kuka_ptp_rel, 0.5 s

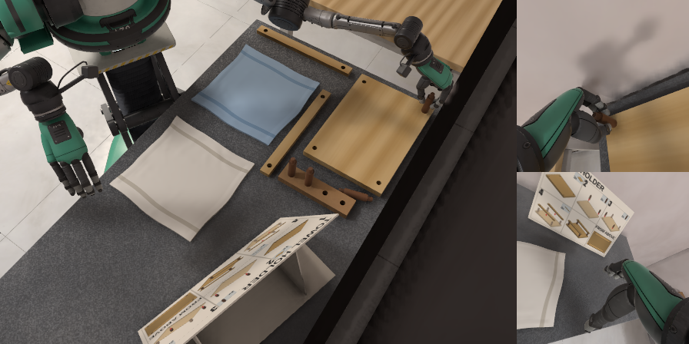R joints 70 62 -44 131 61 -95 56, 456 -198 213, 0 0 -100, 100 0 0, 96, tips 15 -12 123, 21 106 124, 4 106 125, -13 107 122, -28 104 102. L joints 49 47 7 53 23 -66 10, 567 675 63, 4 2 -100, -76 -64 -4, 13, tips 15 -33 124, 24 -61 125, 6 -60 125, -10 -43 56, -22 -42 51. Torso joints 229. Base. Camera 1093 -113 1077, -46 23 -86, 46 89 0

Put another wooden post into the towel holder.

R: PTP_REL {A1 -0.05, A2 0.11, A3 0.04, A4 0.05, A5 0.05, A6 0.07, A7 0.00}
L: PTP_REL {A1 1.19, A2 0.78, A3 -0.10, A4 1.37, A5 0.09, A6 -2.47, A7 -0.04}
L: GRIP(27.4)
L: SET_thumb({thumb_x -0.2, thumb_y 9.2, thumb_z 0.4})
L: SET_index({index_x 0.4, index_y -11.2, index_z 0.2})
L: SET_middle({middle_x 0.0, middle_y -12.1, middle_z 0.2})
L: SET_ring({ring_x 0.2, ring_y -0.1, ring_z 2.8})
L: SET_little({little_x 0.3, little_y 1.2, little_z 1.3})
